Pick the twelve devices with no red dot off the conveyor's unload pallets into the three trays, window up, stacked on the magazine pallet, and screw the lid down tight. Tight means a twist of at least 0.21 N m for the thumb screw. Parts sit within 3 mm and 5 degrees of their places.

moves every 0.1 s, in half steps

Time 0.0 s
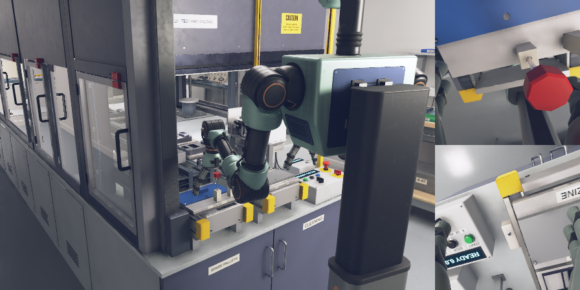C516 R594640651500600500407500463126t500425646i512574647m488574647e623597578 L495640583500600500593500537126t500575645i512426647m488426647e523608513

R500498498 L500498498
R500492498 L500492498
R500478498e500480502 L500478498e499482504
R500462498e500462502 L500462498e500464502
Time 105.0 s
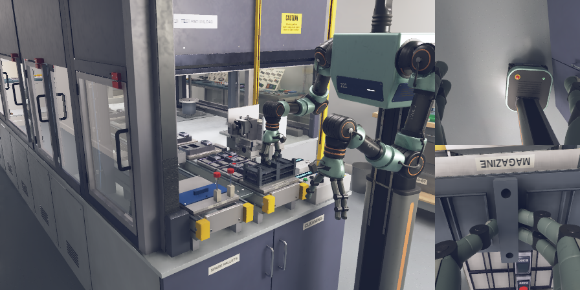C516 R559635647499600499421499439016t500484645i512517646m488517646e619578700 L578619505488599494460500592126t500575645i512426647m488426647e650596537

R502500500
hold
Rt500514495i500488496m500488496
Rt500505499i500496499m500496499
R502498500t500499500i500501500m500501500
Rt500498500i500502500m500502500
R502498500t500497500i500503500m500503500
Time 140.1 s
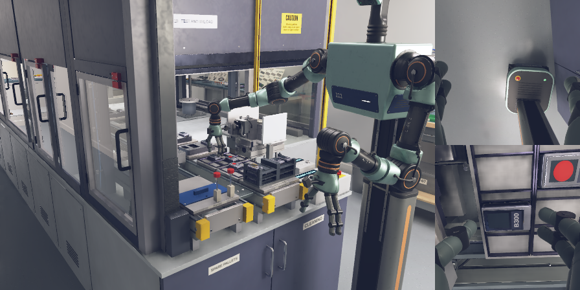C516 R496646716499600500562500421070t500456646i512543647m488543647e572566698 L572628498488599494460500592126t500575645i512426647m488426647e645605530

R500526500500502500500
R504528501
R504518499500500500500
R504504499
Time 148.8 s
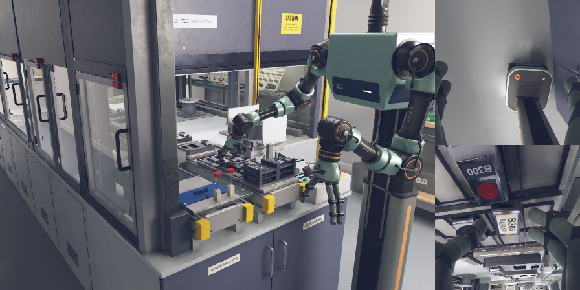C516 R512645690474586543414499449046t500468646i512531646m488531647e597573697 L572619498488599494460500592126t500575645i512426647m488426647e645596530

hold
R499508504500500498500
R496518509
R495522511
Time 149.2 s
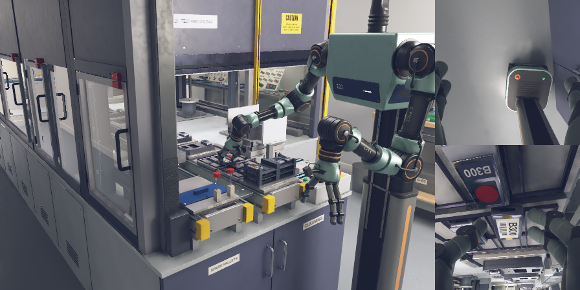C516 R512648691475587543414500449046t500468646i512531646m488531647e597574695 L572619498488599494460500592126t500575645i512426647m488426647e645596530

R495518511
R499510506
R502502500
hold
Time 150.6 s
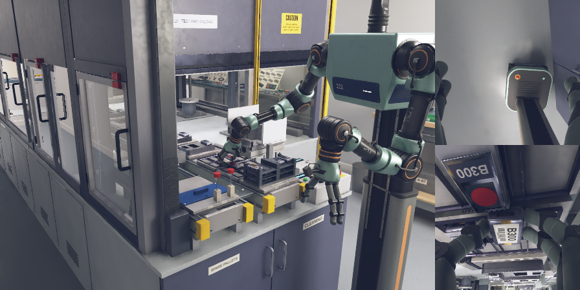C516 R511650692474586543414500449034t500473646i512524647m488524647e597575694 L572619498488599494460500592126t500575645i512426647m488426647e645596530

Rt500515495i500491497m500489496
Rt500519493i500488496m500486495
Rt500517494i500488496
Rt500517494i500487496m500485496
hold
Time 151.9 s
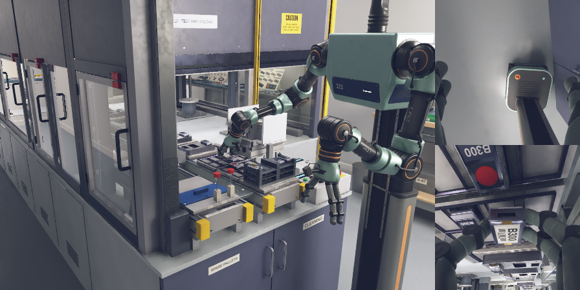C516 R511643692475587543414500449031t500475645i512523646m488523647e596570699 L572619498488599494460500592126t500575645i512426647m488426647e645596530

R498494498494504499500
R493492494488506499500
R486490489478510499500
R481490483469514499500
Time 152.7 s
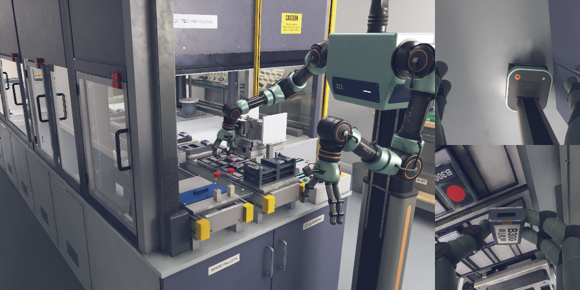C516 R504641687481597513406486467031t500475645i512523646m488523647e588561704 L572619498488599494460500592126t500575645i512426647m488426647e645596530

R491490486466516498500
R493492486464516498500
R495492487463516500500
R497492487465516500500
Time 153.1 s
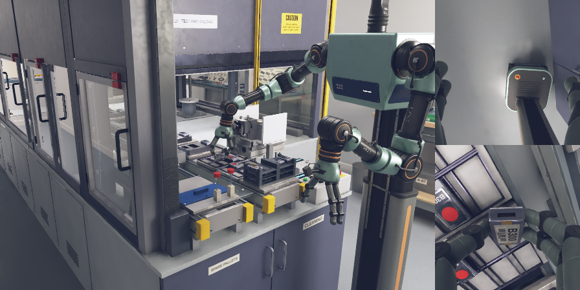C516 R503640684482598489403481483031t500475645i512523646m488523647e585555707 L572619498488599494460500592126t500575645i512426647m488426647e645596530

R501496488466514498500
R503496488464514498500
R505496489466516498500
R507496489466516498500
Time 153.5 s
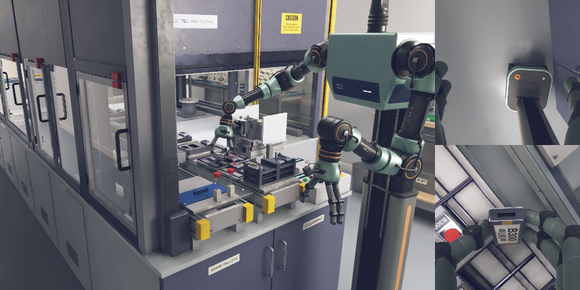C516 R503639681481593467402480499031t500475645i512523646m488523647e585552709 L572619498488599494460500592126t500575645i512426647m488426647e645596530

R510496490465516500500
R512498491465516500500
R514500491466516498500
R517500489464516498500
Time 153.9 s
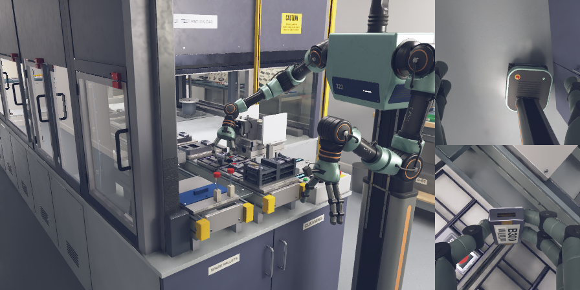C516 R504639679477582447403483516031t500475645i512523646m488523647e587552709 L572619498488599494460500592126t500575645i512426647m488426647e645596530

R519500490464516498500
R522502493466516498500
R524502493465516500500
R526502494465516500500
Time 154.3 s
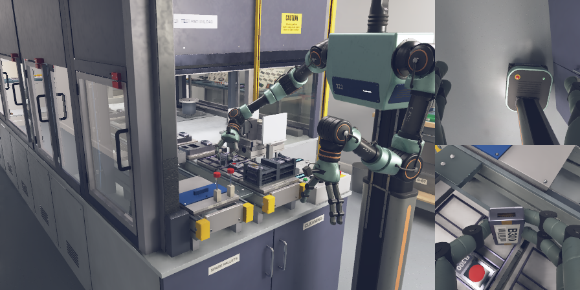C516 R508640677470566431405490531031t500475645i512523646m488523647e590555708 L572619498488599494460500592126t500575645i512426647m488426647e645596530

R528504492466514498500
R526504494469514499500
R520502494480510499500
R515500497488506499500
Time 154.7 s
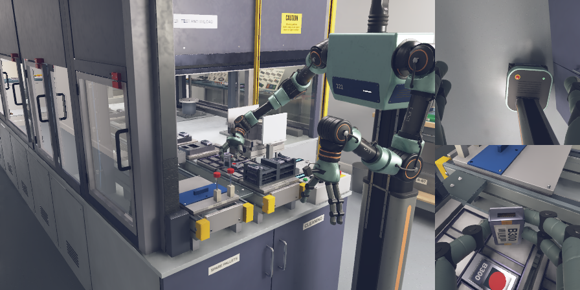C516 R512641676465553423408497540031t500475645i512523646m488523647e594560706 L572619498488599494460500592126t500575645i512426647m488426647e645596530

R507498497
R505500497498500500500
R502500498
hold
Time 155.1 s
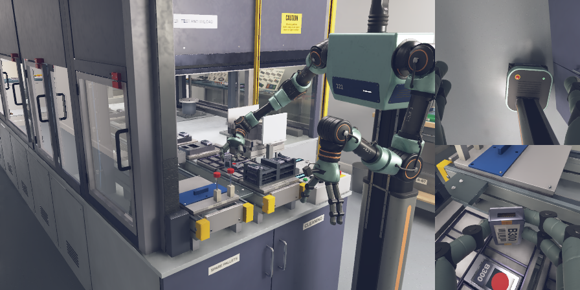C516 R513641675465551422409498540031t500475645i512523646m488523647e594562706 L572619498488599494460500592126t500575645i512426647m488426647e645596530

hold
hold
R505504497
R505512497502500502500
R503516497
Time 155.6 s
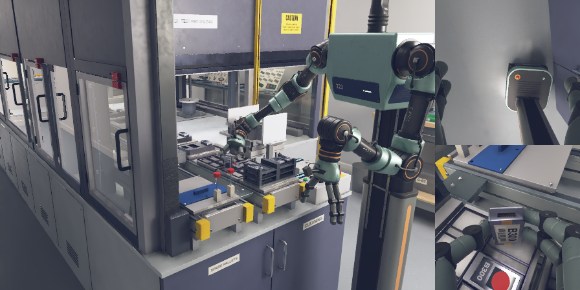C516 R513643675464552422409497540031t500475645i512523646m488523647e594563705 L572619498488599494460500592126t500575645i512426647m488426647e645596530

R500514498
R502508498
hold
hold
R504498501
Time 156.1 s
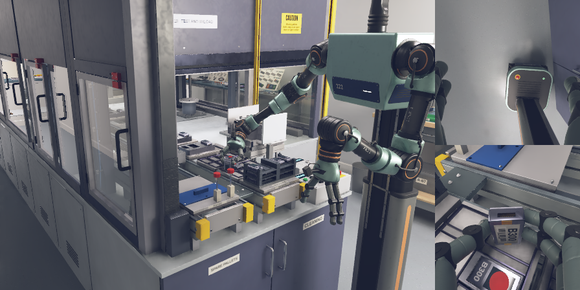C516 R513645675464551422409497540031t500475645i512523646m488523647e594565703 L572619498488599494460500592126t500575645i512426647m488426647e645596530

R504500501
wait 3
Rt500509498i500494499m500492498
Rt500499500i500499500m500499500
Rt500498500i500501500m500501500
Rt500498500i500503500m500503500
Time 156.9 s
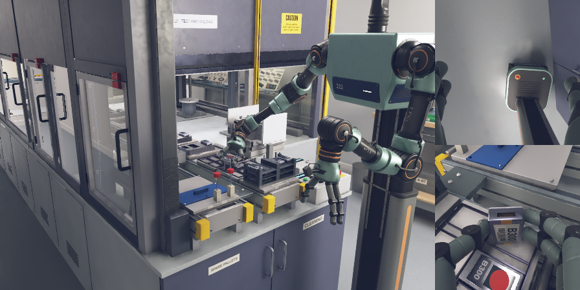C516 R513645675464552422409497540034t500473646i512525647m488524647e594565703 L572619498488599494460500592126t500575645i512426647m488426647e645596530

Rt500497500i500504500m500504500
Rt500494500i500507500m500508500
hold
hold
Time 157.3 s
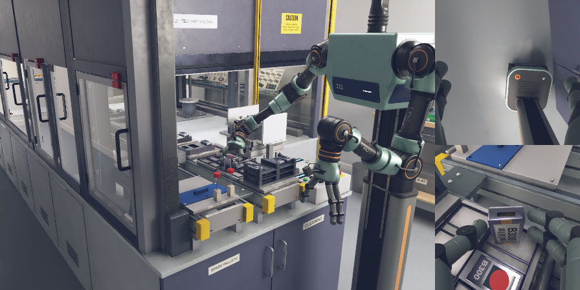C516 R513645675464552422409497540046t500468646i512531647m488531647e594565703 L572619498488599494460500592126t500575645i512426647m488426647e645596530

hold
hold
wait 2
R502496498504502499500
R502494498509502496500
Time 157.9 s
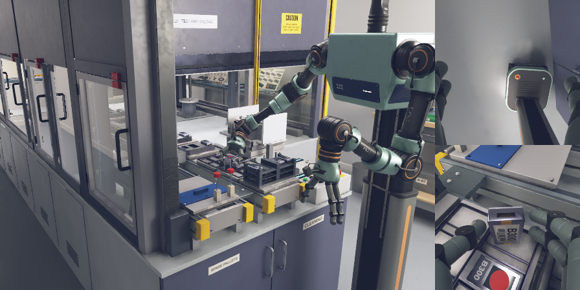C516 R513645675464553423409497541048t500467646i512532647m488532647e594565703 L572619498488599494460500592126t500575645i512426647m488426647e645596530

R502494498518500492500
R503494497527500488500
R501492494534500485500
R501492494534500485500
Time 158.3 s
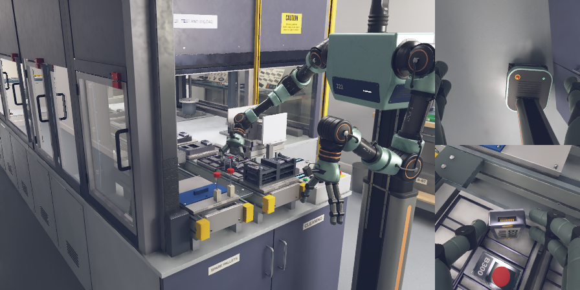C516 R513645675470571436409497540048t500467646i512532647m488532647e594556709 L572619498488599494460500592126t500575645i512426647m488426647e645596530

R501492494534500485500
R501492494537500484500
R499492494537500484500
R499494494537500484500
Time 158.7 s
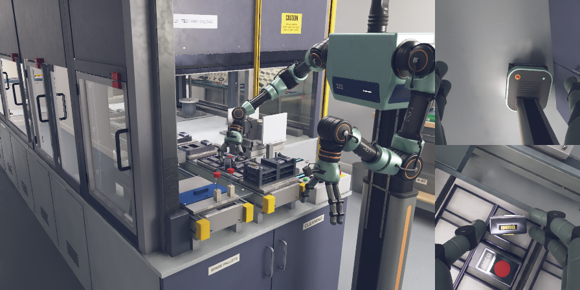C516 R513644674479588457408498539048t500467646i512532647m488532647e591549712 L572619498488599494460501592126t500575645i512426647m488426647e645596530

R501494496535500483500
R501494496535500483500
R501496496537500484500
R499496494538502486500
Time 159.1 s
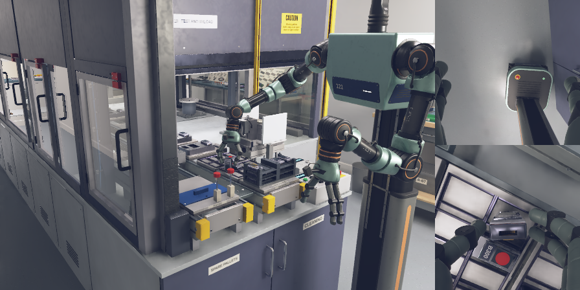C516 R513644674490598480408499539048t500467646i512532647m488532647e589555708 L572619498488599494460500592126t500575645i512426647m488426647e645596530

R499496494538502486500
R499496494537500484500
R499498494537500484500
R499498496537500484500
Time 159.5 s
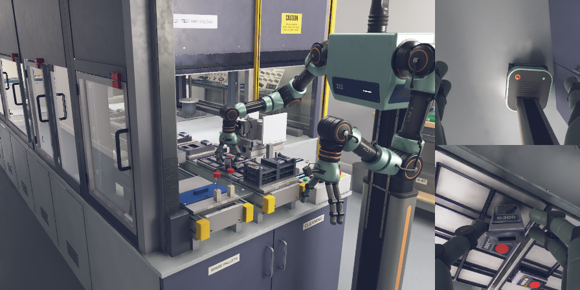C516 R512644674501600506408498539048t500467646i512532647m488532647e586569697 L572619498488599494460500592126t500575645i512426647m488426647e645596530

R501498494537500484500
R501498494537500484500
R501500494537500484500
R501500494538500484500
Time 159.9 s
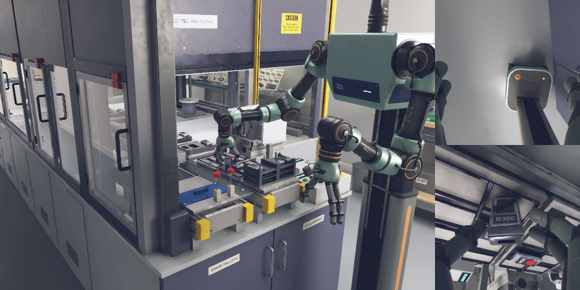C516 R512644673512594532408499540048t500467646i512532647m488532647e582581680 L572619498488599494460501592126t500575645i512426647m488426647e645596530

R502500492538498484500
R502500492537498484500
R501502494537500484500
R503502497537500484500
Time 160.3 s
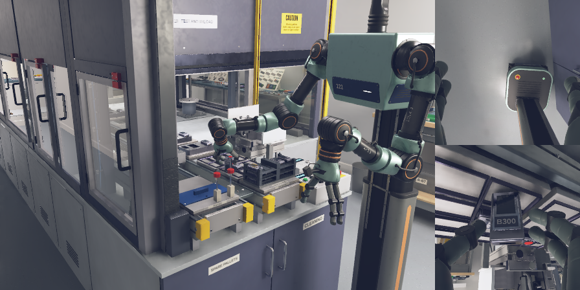C516 R512644673523580555408499540048t500467646i512532647m488532647e576587662 L572619498488599494460500592126t500575645i512426647m488426647e645596530

R503502497537500484500
R501502496537498484500
R501502496537498484500
R501502496534500485500
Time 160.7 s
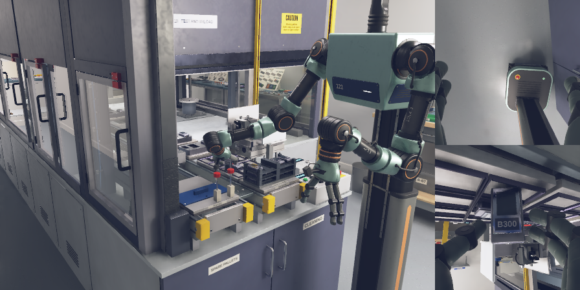C516 R512644672532560573408500539048t500467646i512532647m488532647e569586647 L572619498488599494460500592126t500575645i512426647m488426647e645596530

R501500496527500490500
R500500498518498494500
R504500501509498496500
R504498501
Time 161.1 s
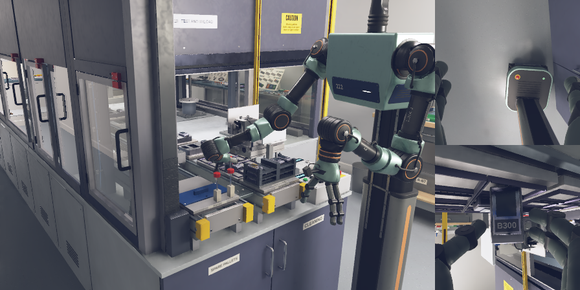C516 R512644672534549580408500539048t500467646i512532647m488532647e563583640 L572619498488599494460500592126t500575645i512426647m488426647e645596530

hold
hold
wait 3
R502498500
hold
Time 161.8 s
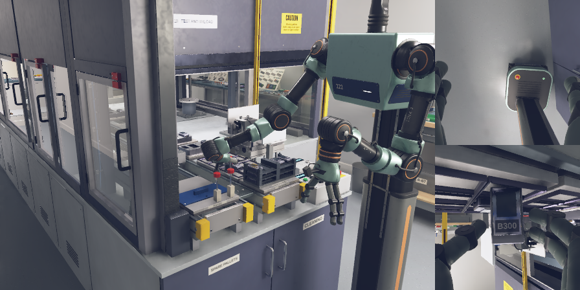C516 R512644672534550580408500539048t500467646i512532647m488532647e563583640 L572619498488599494460500592126t500575645i512426647m488426647e645596530

R502498502
hold
hold
Rt500504500i500496500m500496500
R504496501t500504499i500497499m500496499
